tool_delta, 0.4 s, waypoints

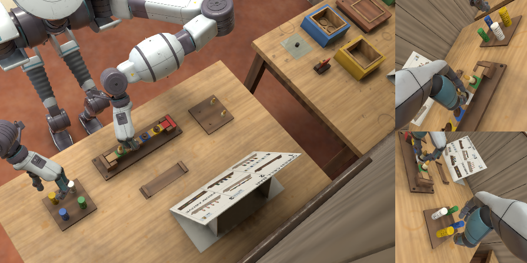R -307 1315 438, 0 95 -32, 97 -7 -23, 47, tips 21 24 153, 29 91 155, 6 92 154. L -61 1364 655, 28 96 2, -20 4 98, 8, tips 22 -42 153, 30 -72 155, 5 -69 155. Base. Camera 1449, 12 88 46, 99 -14 0

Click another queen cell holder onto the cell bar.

R500500501500500500501t500500500i500501500 L502500508500500500492t500486496i500508497m501505498
